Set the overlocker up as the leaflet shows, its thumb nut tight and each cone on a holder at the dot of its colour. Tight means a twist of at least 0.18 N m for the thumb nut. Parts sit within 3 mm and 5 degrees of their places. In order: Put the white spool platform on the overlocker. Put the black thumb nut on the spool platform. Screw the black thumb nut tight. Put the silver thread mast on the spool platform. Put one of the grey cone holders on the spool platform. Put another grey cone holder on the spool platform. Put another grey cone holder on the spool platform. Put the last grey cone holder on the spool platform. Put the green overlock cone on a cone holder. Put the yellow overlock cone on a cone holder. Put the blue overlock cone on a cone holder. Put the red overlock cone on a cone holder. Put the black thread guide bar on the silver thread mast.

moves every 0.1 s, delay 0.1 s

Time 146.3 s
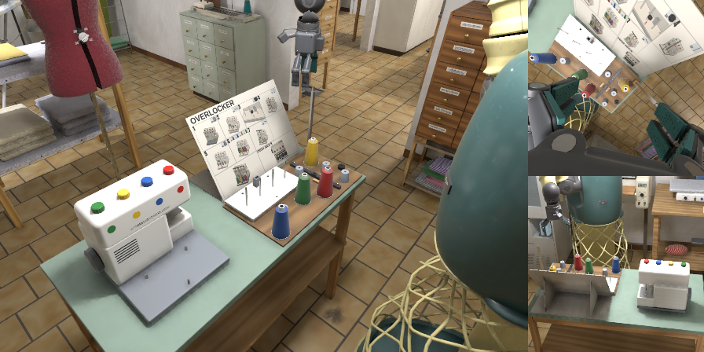C537 R530607521500600500530500595112e622474501

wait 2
Re498498501
Re495495502
R500501499e493492502
Re492491502
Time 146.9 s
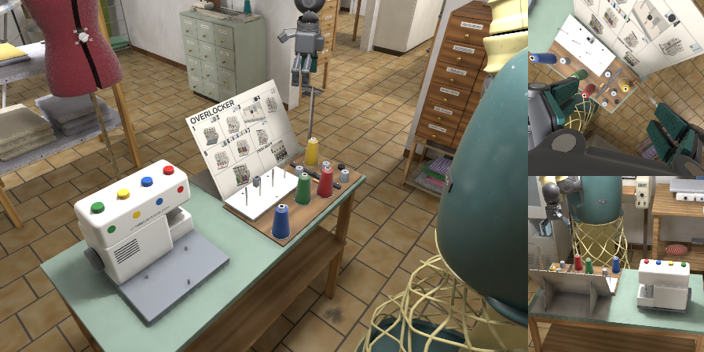C537 R530607521500600500530500595112e620472501

Re491489503
Re489488504
Re488486504
Re487486504
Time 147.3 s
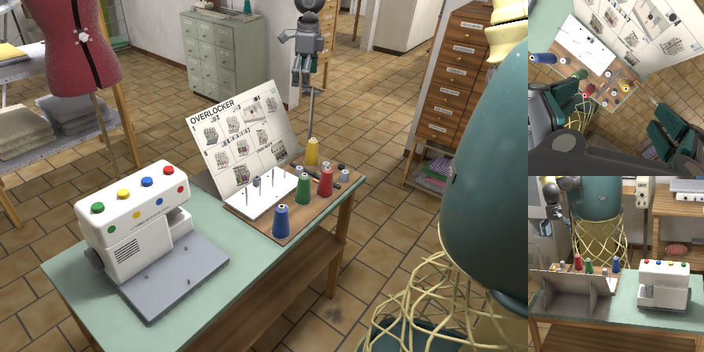C537 R530607521500600500530500595112e616466503

Re486485504
Re485485504
Re485485504
Re485486504
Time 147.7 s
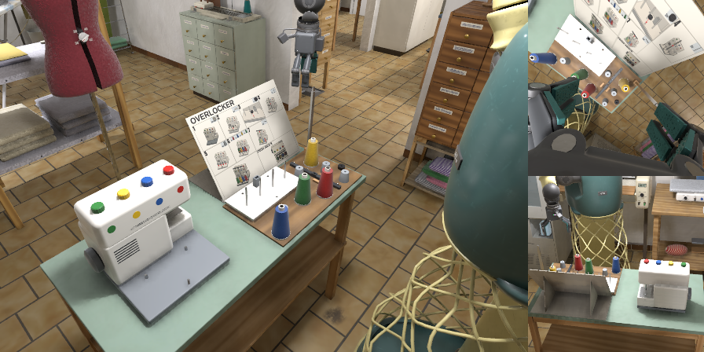C537 R530607521500600500530500595112e609460505

Re486487504
Re487488503
R500499500e488489503
Re490491502
